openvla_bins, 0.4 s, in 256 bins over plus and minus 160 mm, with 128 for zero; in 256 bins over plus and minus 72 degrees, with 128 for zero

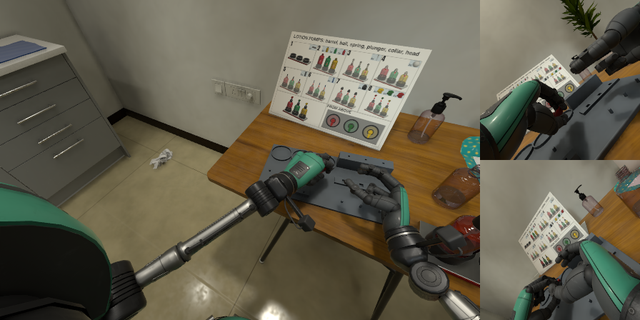R 278 40 502, -62 -54 57, 78 -49 39, 42, tips 14 19 124, 24 75 125, 6 75 125, -10 40 66, -21 39 60. L 229 35 589, 61 14 78, -51 83 25, 7, tips 16 -38 123, 23 -58 124, 6 -62 125, -10 -41 61, -22 -40 55. Base. Head 27 39. Camera 1269, -7 -68 -73

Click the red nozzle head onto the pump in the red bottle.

128 128 128 128 128 128 111 128 128 128 128 128 128 128 128 128 128 128 128 128 128 128 128 129 129 128 128 128 92 128 136 128 128 117 128 128 118 128 128 128 129 128 128 130 128 128 128 128 128
